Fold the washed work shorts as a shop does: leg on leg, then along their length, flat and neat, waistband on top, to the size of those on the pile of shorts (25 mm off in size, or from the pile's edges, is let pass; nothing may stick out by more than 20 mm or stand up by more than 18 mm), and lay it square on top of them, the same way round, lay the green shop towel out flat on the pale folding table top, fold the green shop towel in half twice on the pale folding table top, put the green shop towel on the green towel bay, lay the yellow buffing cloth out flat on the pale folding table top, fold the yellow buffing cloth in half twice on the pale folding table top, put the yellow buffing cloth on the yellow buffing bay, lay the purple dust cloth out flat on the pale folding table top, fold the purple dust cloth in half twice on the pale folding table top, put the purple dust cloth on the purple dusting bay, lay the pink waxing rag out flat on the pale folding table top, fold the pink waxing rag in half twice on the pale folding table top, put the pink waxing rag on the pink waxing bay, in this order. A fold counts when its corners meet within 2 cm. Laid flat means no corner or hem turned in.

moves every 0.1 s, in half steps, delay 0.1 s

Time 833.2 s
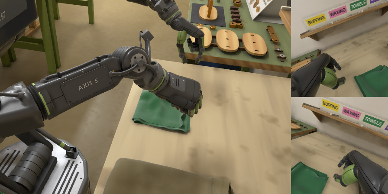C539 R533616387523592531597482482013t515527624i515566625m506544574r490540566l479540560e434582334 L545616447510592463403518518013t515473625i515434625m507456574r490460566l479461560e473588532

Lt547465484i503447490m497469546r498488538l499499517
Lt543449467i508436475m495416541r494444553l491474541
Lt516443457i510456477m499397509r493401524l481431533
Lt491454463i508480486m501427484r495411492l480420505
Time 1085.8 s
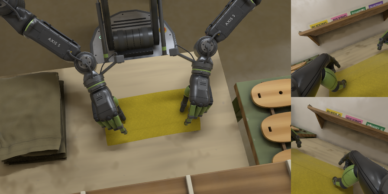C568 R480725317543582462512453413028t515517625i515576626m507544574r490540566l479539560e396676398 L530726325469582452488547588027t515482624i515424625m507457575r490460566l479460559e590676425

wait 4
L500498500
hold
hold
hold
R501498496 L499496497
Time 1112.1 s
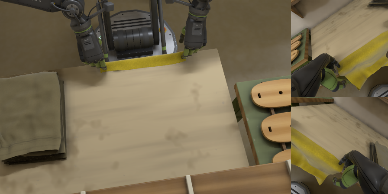C568 R461728379514598516522512403027t515518624i515576625m507544574r490540566l478539560e377652405 L532728389482598511495487599028t515483624i514422626m507457575r490460566l479460559e606653437

hold
hold
L500504504i500502500
hold
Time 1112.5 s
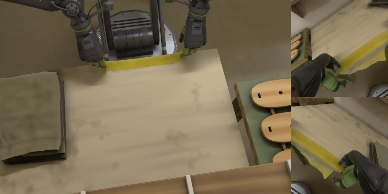C568 R461728379514598516522512403027t515518624i515576625m507544574r490540566l478539560e377652405 L532728389482598512495487599028t515483624i515423626m507457575r490460566l479460559e606653438

Ri501500500
Li500501499
hold
Ri500501500
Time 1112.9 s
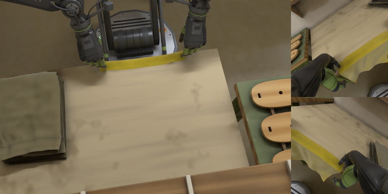C568 R461728379514598516522512403027t515518624i516576625m507544574r490540566l478539560e377652405 L532728389482598512495487599027t515483624i515425625m507457575r490460566l479460559e606653438

hold
hold
Li500500501
hold
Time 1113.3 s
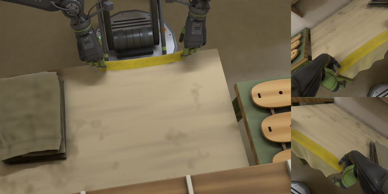C568 R461728379514598516522513403027t515518624i516576625m507544574r490540566l478539560e377652405 L532728390482598512495487599027t515483624i515424625m507457575r490460566l479460559e606653438

hold
Ri499500501 Li500499500
hold
Li499499500
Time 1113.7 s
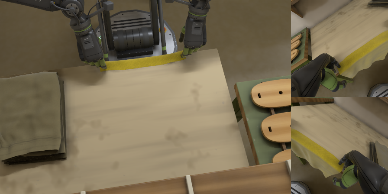C568 R461728379514598516522512403027t515518624i515576625m507544574r490540566l478539560e377652405 L532728390482598512495487599027t515483624i515425625m507457575r490460566l479460559e606653438

Ri500501500
hold
Li500499501
Li500498501
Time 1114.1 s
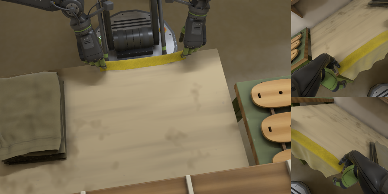C568 R461728379514598516522512403027t515518624i515576625m507544574r490540566l478539560e377652405 L532728390482598512495487599027t515483624i515424625m507457575r490460566l479460559e606653438

hold
hold
hold
Li499498500
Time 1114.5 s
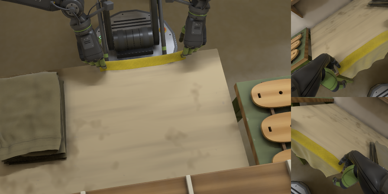C568 R461728379514598516522512403027t515518624i515576625m507544574r490540566l478539560e377652405 L532728390482598512495487599027t515483624i515424626m507457575r490460566l479460559e606653438

R499504502 L500504500
R502504490 L503502488
R503504476 L505502476i500497500
R503502467i499503500 L505502467
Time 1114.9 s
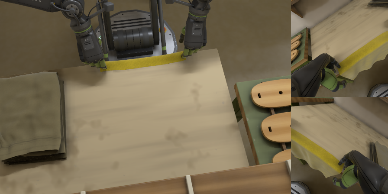C568 R461728378514598516522513403026t515518624i515574625m507544574r490540566l478539560e377652405 L532728388482598512495487599027t515483624i515425626m507457575r490460566l479460559e606653437

R503502465i499505500 L506502464i500496500
R504502463i499506501 L506502464i499495500
R503502465i499506501 L506502464i499495500
R503502465i499507501 L506502464i499494500
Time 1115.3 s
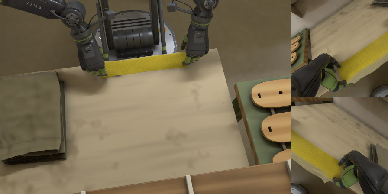C568 R462728370514598516522513403026t515518624i515574625m507544574r490540566l478539560e379651403 L533728380482598513495486599027t515483624i515426625m507457575r490460566l479460559e604652435

R503504465i500506500 L505502465i500494500
R503504465i500506500 L506502464
R503502465i500507500 L506502464
R503502465 L505502465
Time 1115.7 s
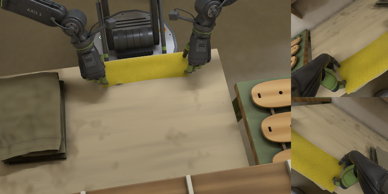C568 R463728362514598516522513403027t515518624i515576625m507544574r490540566l478539560e382651401 L534728373482598512495486599028t515483624i515423625m507457575r490460566l479460559e602652432

R503502465i499506501 L505502465i499496501
R503502467 L505502465
R503504467 L507502466
R505504465 L505502465
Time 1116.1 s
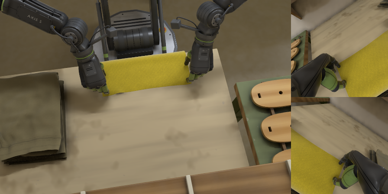C568 R464728355514598516522513403028t515518624i515578626m507544574r490540566l478539560e385651399 L535728365482598512495487599028t515483624i515423625m507457575r490460566l479460559e600652429

R505504465i500503500 L505504465
R503504465 L506504464
R503504467i500503500 L505502465
R503502467 L506502468
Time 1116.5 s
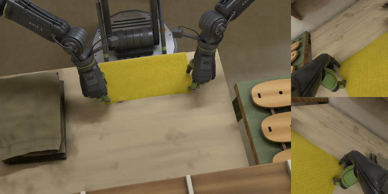C568 R465728347514598516522513403027t515518624i515577625m507544574r490540566l478539560e388651396 L536728357482598512495487599028t515483624i515424625m507457575r490460566l479460559e597652426

R503502467 L505504465
R503502465 L505504465
R503502465 L505502465
R505504465 L507502466
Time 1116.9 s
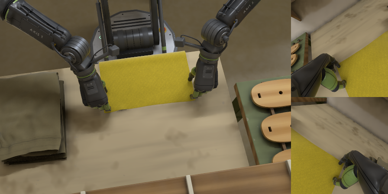C568 R466728339514598516522513403027t515518624i515577625m507544574r490540566l478539560e392652394 L537728349482598512495487599028t515483624i515423625m507457575r490460566l479460559e594652422

R505504467 L505504465
R503504467 L505504465
R503504467 L505502465
R505504467 L507502466i499497500
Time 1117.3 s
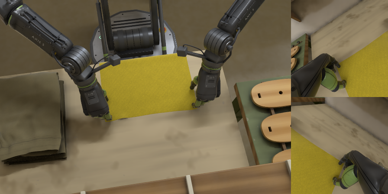C568 R467728332514598516522513403027t515518624i515576625m507544574r490540566l478539560e397653392 L539728342482598512495487599028t515483624i515423625m507457575r490460566l479460559e590653419

R503504465 L505504465
R503504465i499503500 L505504465
R503504467 L505502467
R505504467 L506502468i500496501
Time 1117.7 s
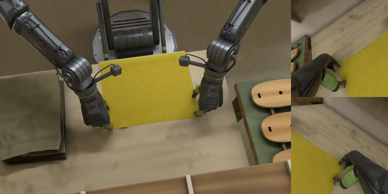C568 R468728323514598516522513403027t515518624i515576625m507544574r490540566l478539560e403655390 L540728333482598512495486599028t515483624i515424625m507457575r490460566l479460559e585656415

R504504469i499504501 L506504468
R502502479 L504504480
R500504494 L500504494
hold
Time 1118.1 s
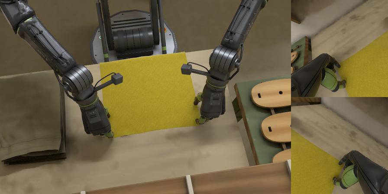C568 R469728318514598516522513403027t515518624i514576626m507544574r490540566l478539560e407656389 L541728328482598512495487599027t515483624i515424626m507457575r490460566l479460559e582657413

Ri500504500
hold
hold
Li500496500
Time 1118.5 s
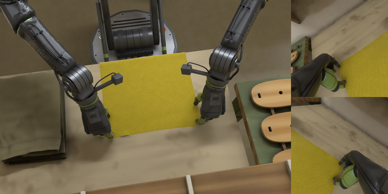C568 R469728318514598516522513403027t515518624i515577626m507544574r490540566l478539560e407656388 L541728328482598512495487599027t515483624i515424626m507457575r490460566l479460559e582657413

hold
Ri500504500
hold
hold
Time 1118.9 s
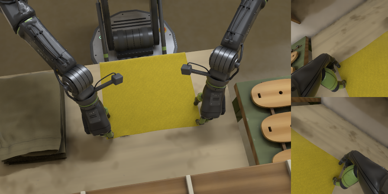C568 R469728318514598516522513403027t515518624i515577625m507544574r490540566l478539560e407656388 L541728328482598512495487599027t515483624i515424625m507457575r490460566l479460559e582657413

hold
hold
hold
Li499495500
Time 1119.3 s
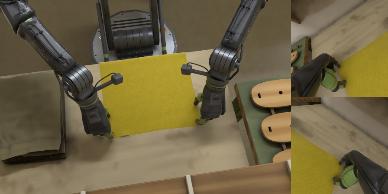C568 R469728318514598516522513403027t515518624i515577625m507544574r490540566l478539560e407656388 L541728328482598512495487599028t515483624i515424625m507457575r490460566l479460559e582657413

R500504500 L500504500
R500504496i500503500 L502502494
R501504492 L502504490i499496500
R502504490i500503501 L502504490
R501504492 L501504492
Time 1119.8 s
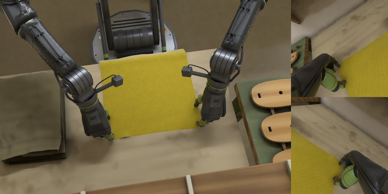C568 R469728316514598516522513403027t515518624i515576625m507544574r490540566l478539560e408657388 L541728326482598512495487599028t515483624i515423625m507457575r490460566l479460559e580657412

hold
hold
Li500497501
hold
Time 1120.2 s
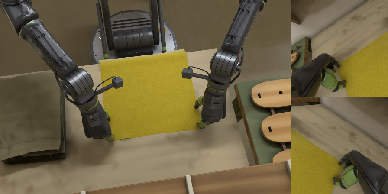C568 R469728315514598516522513403027t515518624i515576626m507544574r490540566l478539560e410657388 L541728325482598512495487599028t515483624i515424626m507457575r490460566l479460559e579658411

hold
Ri499505500
hold
Rt500499500 Lt500501500i500496500
R499498502t500494500i499511500 L500498504t500506500i500490500
R499490504i499512499 L500490504i500489500
R498480506i500511499 L500480504t500504500i500491499
R498468510i500502500 L498468506498500499500i500498499
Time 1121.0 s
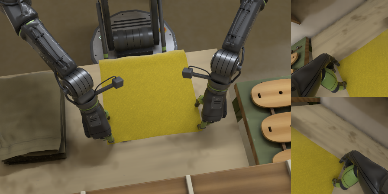C568 R469727315514598516522513403037t515513624i514586625m507544574r490540566l478539560e409657388 L541727326482598513495486599037t515488624i515414626m507457575r490460566l479460559e580657411

R496462520490500498500i501496500 L498462516490500498500i500504500
R492460531478502495500i500494500 L497462533479498498500
R489464549474502494500i500495500e435470523 L495466554472496500500i500504500e558474543
R489466565473502493500 L491470570472498500500i500502500
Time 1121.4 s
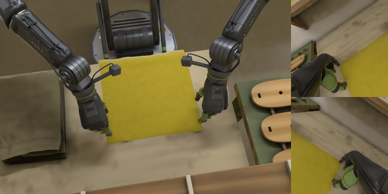C568 R468720319516599506521503402037t515511624i515583625m507544574r490540566l478539560e402652390 L541720330483599502494497600037t515488624i515417625m507457575r490460566l479460559e586653415

R489470580471502492500 L486472583472498500500
R492474589473502491500 L484474588470498499500
R490478593473502491500 L483478590470498501500
R485484591473502493500 L485484591470498499500e540530557
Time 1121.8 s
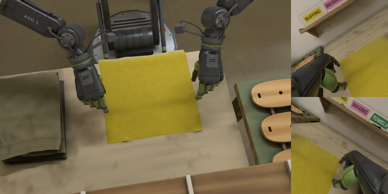C568 R466713339522596482519478404036t515511624i515582625m507544574r490540566l478539560e382653401 L538714349484596477492522597036t515488624i515418625m507457575r490460566l479460559e602654431

R484490588473502493500 L486492587470498499500
R487496585471502492500 L485498585470498499500
R491506587470502494500e473542534 L487504585470498499500e518540542
R491510591472502495500 L487506590471498497500
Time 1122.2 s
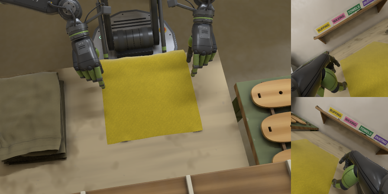C568 R463712354526590464516459410036t515511624i515582625m507544574r490540566l478539560e374659408 L535712364485590458491541591036t515488624i515418625m507457575r490460566l479460559e607660440

R491514598472502495500 L488512594471498497500
R486518598470502494500e488554534 L487514592471498497500
R485524591470502494500 L486520587471498497500
R485526580472502495500 L487522579469498496500e490552524
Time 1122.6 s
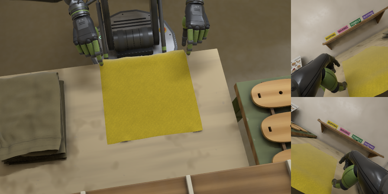C568 R461714374529578445512440421036t515511624i515582625m507544574r490540566l478539560e370669416 L533714383487578439490560579036t515488624i515418625m507457575r490460566l479460559e609670449

R490528561473502498500 L490526563471498497500
R494530541473502498500 L492528540474500496500
R498534521482500497500 L494536519482500497500
R500536506492500499500 L493542506
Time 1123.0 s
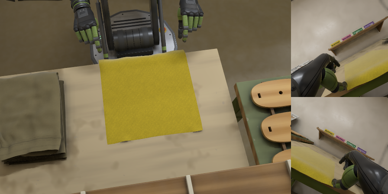C568 R459720385531564430509425435036t515511624i515582625m507544574r490540566l478539560e372681421 L531720395489564424491576565036t515488624i515418625m507457575r490460566l479460559e605682453

R502544501 L496546499
R502550501e517522494 L499550497e485520490
R502544501 L501546498
R501536498 L501536498
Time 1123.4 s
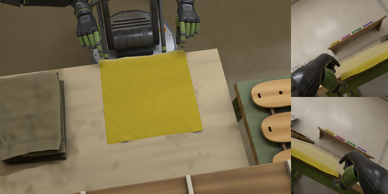C568 R460729385531564429509424436036t515511624i515582625m507544574r490540566l478539560e374685421 L530729394490563423491576564036t515488624i515418625m507457575r490460566l479460559e603686452

R500524500 L500522500
hold
hold
R500498500
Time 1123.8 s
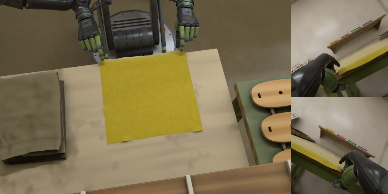C568 R460733385531564429509424436036t515511624i515582625m507544574r490540566l478539560e376687421 L530733394490563423491576564036t515488624i515418625m507457575r490460566l479460559e601688452

R500498494 L503498497
R501498487 L503498493
R500498483 L505498487
R500500478498500499500 L505498483
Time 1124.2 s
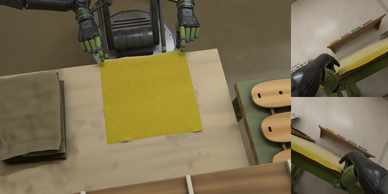C568 R460733383531564429509424436036t515511624i515582625m507544574r490540566l478539560e376687420 L531733392490563423491576564036t515488624i515418625m507457575r490460566l479460559e602687451

R502500473 L506498479
R506500470 L505498476498500499500
R506498470e509494484 L507498477
R504496474 L506496479
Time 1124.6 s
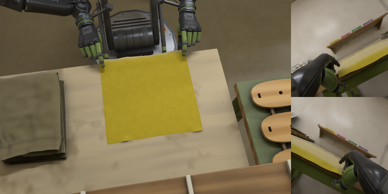C568 R461733376531563429509424436036t515511624i515582625m507544574r490540566l478539560e377686418 L532733387490563423491577564036t515488624i515418625m507457575r490460566l479460559e602686450

R502492484 L503492486e502490490
R500486496 L500486496
R499482502 L497484501
R499482502 L499482502
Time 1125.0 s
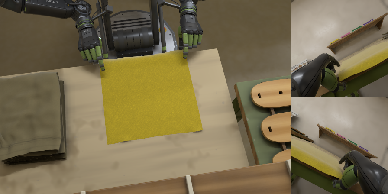C568 R461731374531563429509424436036t515511624i515582625m507544574r490540566l478539560e376684418 L532731385490563423491577564036t515488624i515418625m507457575r490460566l479460559e602685449

R499480502 L500480504
R501480503 L500478504
R500482504 L500478504
R500484504 L499480504
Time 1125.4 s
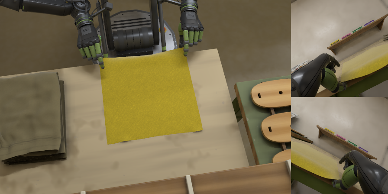C568 R461727374531563429509424436036t515511624i515582625m507544574r490540566l478539560e376683418 L533727386490563423491577564036t515488624i515418625m507457575r490460566l479460559e603683450

R500486504 L499486504
R501490503 L499490502
R501492503 L501494503
hold
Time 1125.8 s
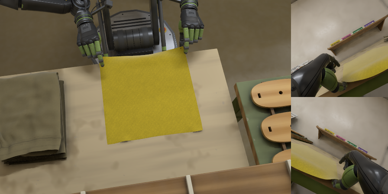C568 R461725375531563429509424436036t515511624i515582625m507544574r490540566l478539560e375682418 L532725386490563423491577564036t515488624i515418625m507457575r490460566l479460559e604682450

L499498502
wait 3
R500500500
hold
R499500502
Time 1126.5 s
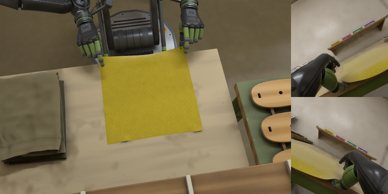C568 R461725375531563429509424436036t515511624i515582625m507544574r490540566l478539560e375682418 L532725386490563423491577564036t515488624i515418625m507457575r490460566l479460559e604682450

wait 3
R499496502 L502496501
R499492502 L503494499
R499488502 L501492496
R499486502 L500490496
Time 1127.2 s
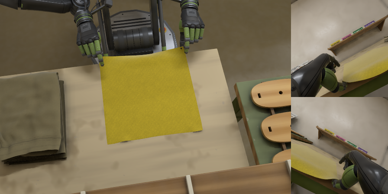C568 R461724375531563429509424436036t515511624i515582625m507544574r490540566l478539560e374682418 L533724386490563423491577564036t515488624i515418625m507457575r490460566l479460559e604682450

R500486500 L500490496
R501486498e500492494 L500492494
R501490496 L501494492
R500494494 L502496490
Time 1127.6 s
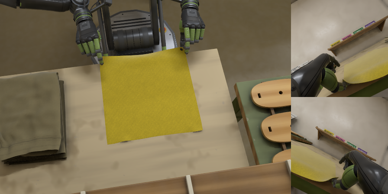C568 R461722375531563429509423436036t515511624i515582625m507544574r490540566l478539560e374681418 L533722384490563423491577564036t515488624i515418625m507457575r490460566l479460559e605681450

R500496496 L502496490
R499496497 L500498494
hold
R500498500
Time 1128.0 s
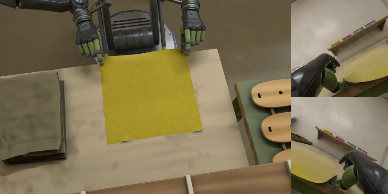C568 R461721374531563429509424436036t515511624i515582625m507544574r490540566l478539560e374680417 L533722383490563423491577564036t515488624i515418625m507457575r490460566l479460559e605681450

hold
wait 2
R500498500504500500500t500504500i500495500 L500498500504500500500t500496500i500505500e500492494
R501500498511500500500 L501498498510500502500
R500502496518500503500t500504500 L500498496518500503500t500496500
